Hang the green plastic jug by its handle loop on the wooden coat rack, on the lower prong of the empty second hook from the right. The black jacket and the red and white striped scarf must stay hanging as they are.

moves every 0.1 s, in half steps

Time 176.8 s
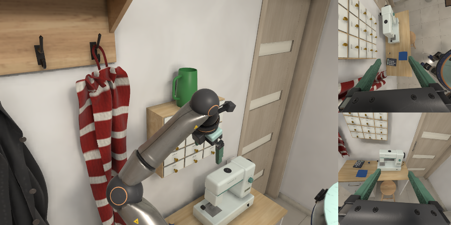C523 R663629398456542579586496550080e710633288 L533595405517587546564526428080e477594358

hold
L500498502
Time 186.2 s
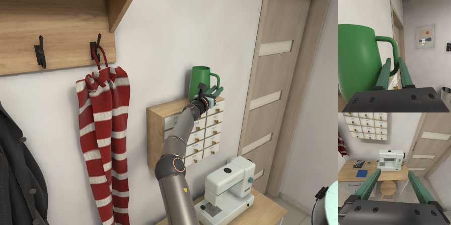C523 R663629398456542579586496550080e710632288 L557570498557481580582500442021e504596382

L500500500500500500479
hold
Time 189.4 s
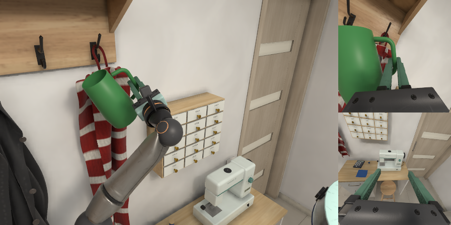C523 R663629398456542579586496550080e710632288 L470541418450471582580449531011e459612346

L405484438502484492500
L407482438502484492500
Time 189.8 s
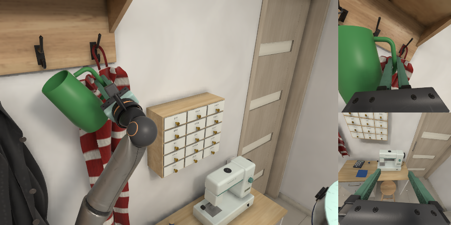C523 R663629398456542579586496550080e710632288 L449538406439474575573444539011e456616342

L403486474499484490500
L406490502499486488500
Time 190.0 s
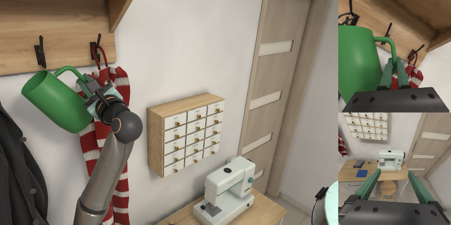C523 R663629398456542579586496550080e710632288 L438537404434477572568441544011e456617343

L414490527499488490500
L425492542497488490500
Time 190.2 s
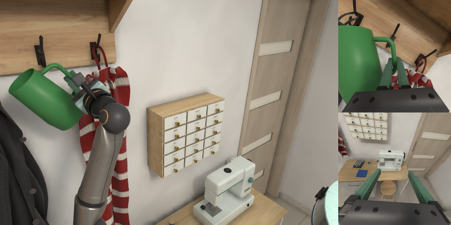C523 R663629398456542579586496550080e710632288 L429536408430481569563439547011e457615344

L441494541496490492500
L458496532498494494500
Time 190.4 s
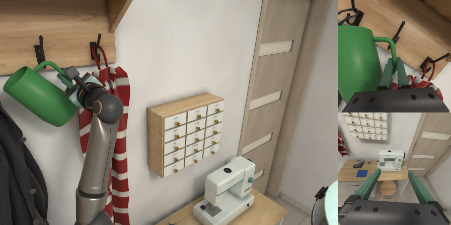C523 R663629398456542579586496550080e710632288 L423536412427485567560437550011e459612347

L479496515
L494498504
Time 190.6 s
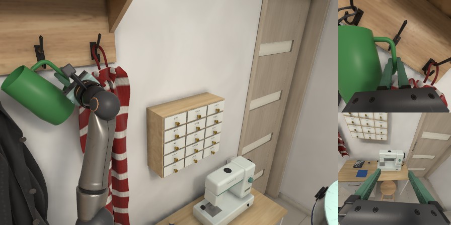C523 R663629398456542579586496550080e710632288 L421535413427485567559437551011e460611348

hold
hold
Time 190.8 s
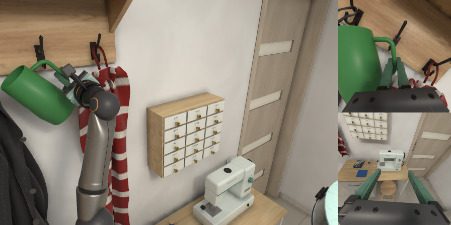C523 R663629398456542579586496550080e710632288 L421535413427485567559437550011e460611348

hold
hold
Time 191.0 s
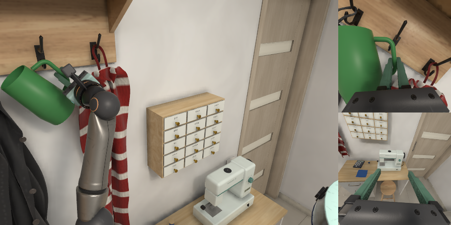C523 R663629398456542579586496550080e710632288 L421535414427485567559437550011e460611348

L495492510496498496500
L489484521494494492500
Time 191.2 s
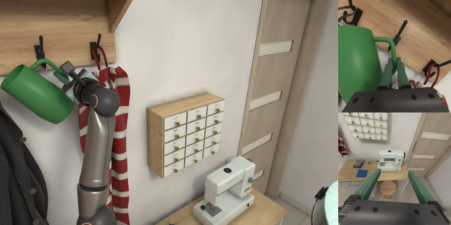C523 R663629398456542579586496550080e710632288 L420534415426488566557436552011e461610348

L490482525494494492500
L489484521494494494500
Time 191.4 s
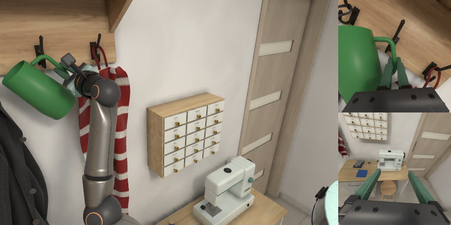C523 R663629398456542579586496550080e710632288 L419533418424492565554436555011e464605351

L487490517496494494500
L487496513496496494500
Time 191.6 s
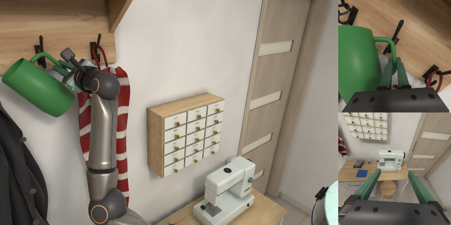C523 R663629398456542579586496550080e710632288 L418532420423495563551435557011e467601353

L489502513498496494500
L489504513498494494500
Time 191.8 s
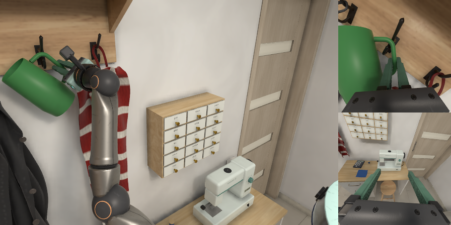C523 R663629398456542579586496550080e710632288 L417533421422497562548434558011e469599354

L489506513498494494500
L491508514500496494500
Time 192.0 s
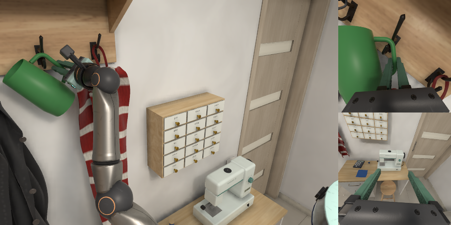C523 R663629398456542579586496550080e710632288 L415533423420500560545434559011e471598355

L491512512502500496500
L493512510504502498500
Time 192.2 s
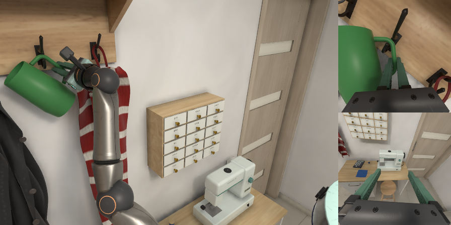C523 R663629398456542579586496550080e710632288 L415535424420500560544432559011e471598356

L496512506506502498500e488512491
L500510506506502500500
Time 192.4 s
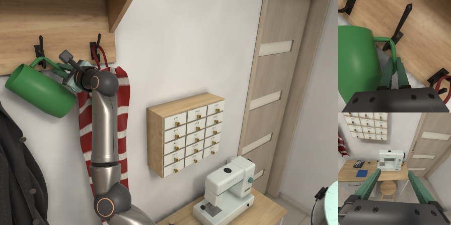C523 R663629398456542579586496550080e710632288 L414536425421499561545430556011e470599355

L500508502504502500500
L502506504504504500500
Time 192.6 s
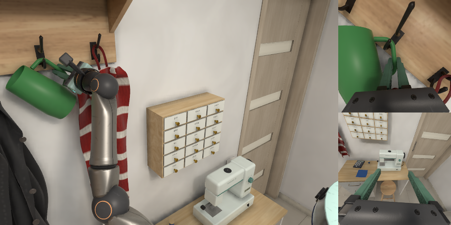C523 R663629398456542579586496550080e710632288 L414536425421497562545430555011e468601354

L500506502504504500500
L500504502504504500500
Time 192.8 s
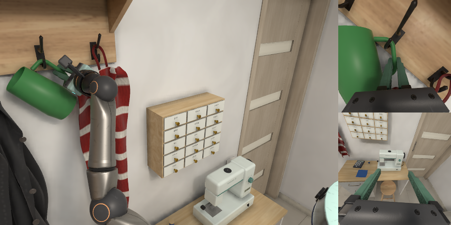C523 R663629398456542579586496550080e710632288 L414537425422496563546429553011e467602354

L502504502504502500500
L502504502504502500500
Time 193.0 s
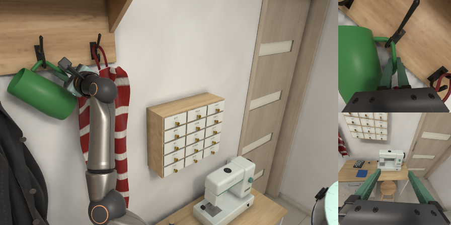C523 R663629398456542579586496550080e710632288 L415538425423495563547428551011e466603354

L502502500504502502500
L500502500
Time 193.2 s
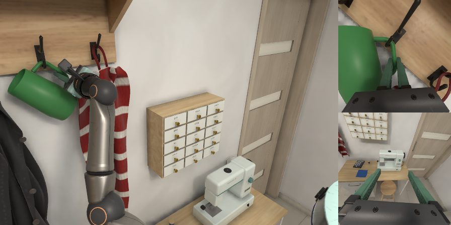C523 R663629398456542579586496550080e710632288 L415538425423494564547427550011e465605353

L500500500500502500500
L502500500500502500500
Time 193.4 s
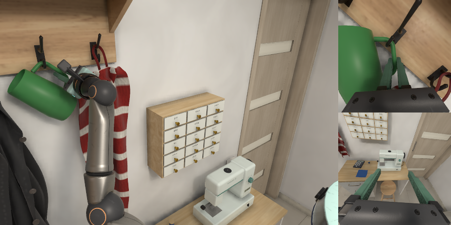C523 R663629398456542579586496550080e710632288 L415538425424494564548427549011e465605353

hold
hold
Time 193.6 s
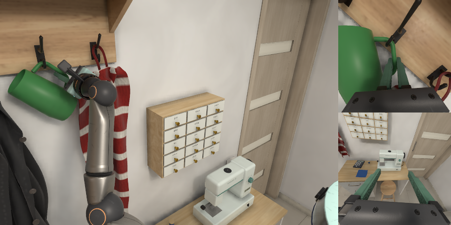C523 R663629398456542579586496550080e710632288 L415538425424493564548427549011e465605353

L498500500500500500521
hold
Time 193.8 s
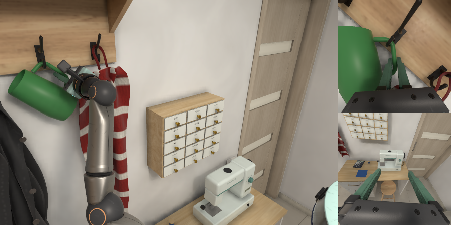C523 R663629398456542579586496550080e710632288 L414538425424494564548427549017e465605353

hold
hold
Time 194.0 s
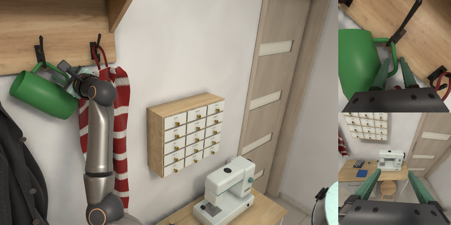C523 R663629398456542579586496550080e710632288 L415538425424493565548427549032e465605353

L500500502
hold
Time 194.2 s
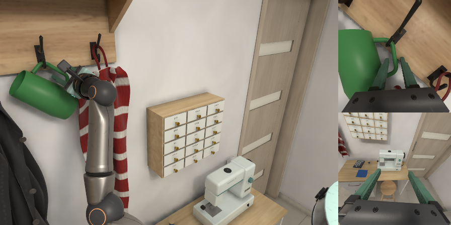C523 R663629398456542579586496550080e710632288 L415538425424493564548427549032e465605353

hold
hold
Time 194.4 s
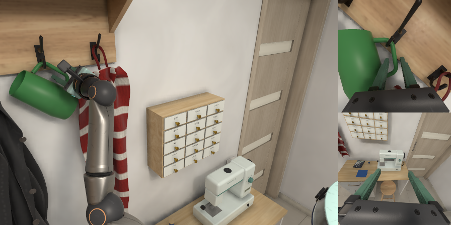C523 R663629398456542579586496550080e710632288 L415538425424493564548427549032e465605353

L513502491
L525504481
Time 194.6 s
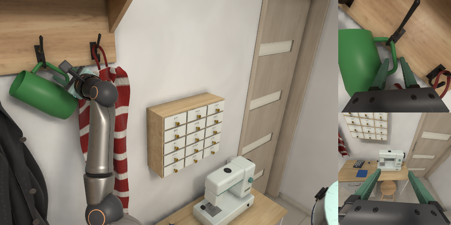C523 R663629398456542579586496550080e710632288 L417538424424493565548427549032e465606353

L534504472
L536506468
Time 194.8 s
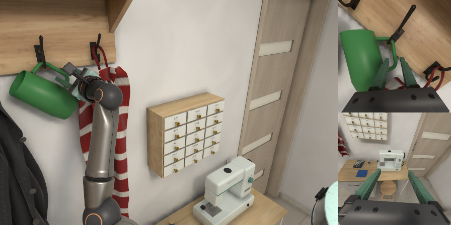C523 R663629398456542579586496550080e710632288 L421538421424493564548427549032e463607351

L542508460
L545512451
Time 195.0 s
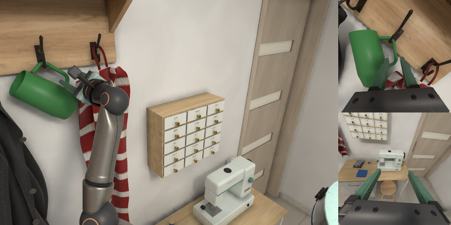C523 R663629398456543579586496550080e710632288 L425539416424493564548427549032e462609350

L548516439
L548520433
